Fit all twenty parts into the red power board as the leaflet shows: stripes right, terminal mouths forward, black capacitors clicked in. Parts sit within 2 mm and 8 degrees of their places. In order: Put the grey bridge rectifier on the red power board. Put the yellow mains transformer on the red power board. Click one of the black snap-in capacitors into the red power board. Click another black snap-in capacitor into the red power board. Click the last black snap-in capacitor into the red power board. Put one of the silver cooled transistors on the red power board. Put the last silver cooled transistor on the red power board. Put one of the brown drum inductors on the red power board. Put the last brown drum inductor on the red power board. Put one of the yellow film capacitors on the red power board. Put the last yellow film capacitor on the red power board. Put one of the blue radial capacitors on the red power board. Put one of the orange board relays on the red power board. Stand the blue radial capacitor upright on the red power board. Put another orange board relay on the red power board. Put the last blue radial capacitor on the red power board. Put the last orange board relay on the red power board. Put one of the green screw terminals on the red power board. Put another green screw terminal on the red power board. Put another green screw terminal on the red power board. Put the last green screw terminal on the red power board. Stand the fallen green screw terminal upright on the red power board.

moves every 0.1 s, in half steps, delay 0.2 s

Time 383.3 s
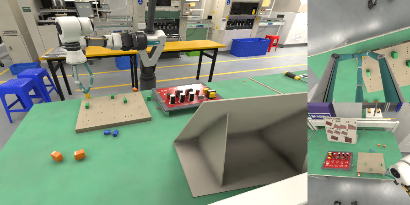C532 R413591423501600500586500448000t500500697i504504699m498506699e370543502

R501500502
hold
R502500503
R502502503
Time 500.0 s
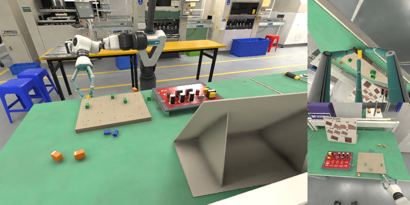C532 R414597426518574435591512539040t500476699i527514699m479512699e352564549

R500484503512460536500i495498500
R499486498517444550500i496498500
R498484497521428559500
R499482496523418562500
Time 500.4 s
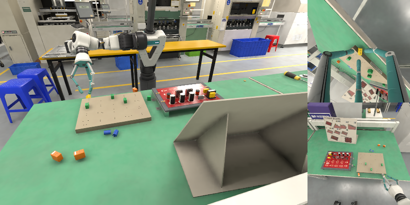C532 R413594427517577438586520548038t500476699i524514699m479512699e352563547

R499480496526412560500
R500482497527412554500
R500484497526418546500
R502486499523430535500
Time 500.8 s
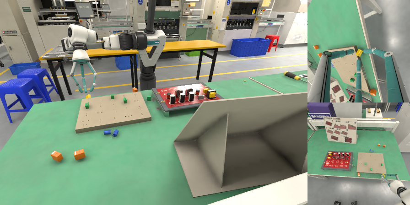C532 R412592428512588454549535580036t500476699i521512699m479512699e355558534

R500488500518444524500
R500490500513460518500
R500494500508474511500
R501494502
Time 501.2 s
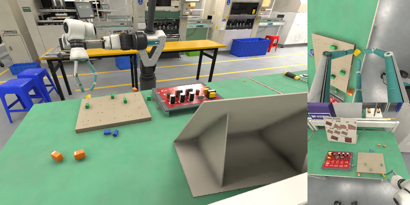C532 R412591428508595471504529596036t500476699i521512699m479512699e358554522

hold
hold
hold
hold
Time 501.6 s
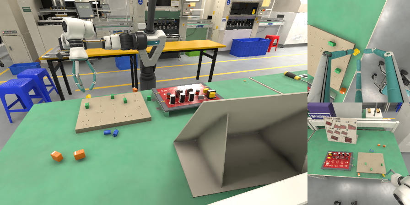C532 R411591428506597475492525596036t500476699i521512699m479512699e360553519

Rt500517498i490494500m512493500
Rt500526491
Rt500526490
Rt500525488i497498500
Rt500523487
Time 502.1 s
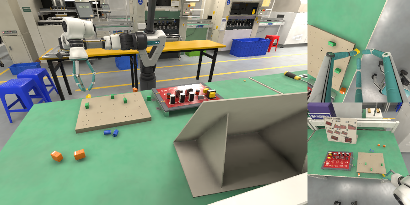C532 R411591428506597475492525596013t500492696i514508699m487507699e360553519

Rt500522485
Rt500521484
Rt500519483
Rt500516486
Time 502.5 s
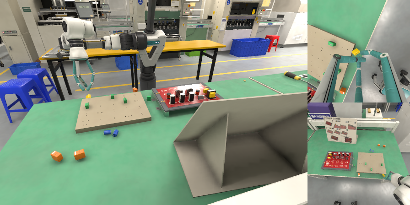C532 R411591428506597475492525596019t500523679i511506699m491505699e360553519

Rt500514488
Rt500512491
hold
hold
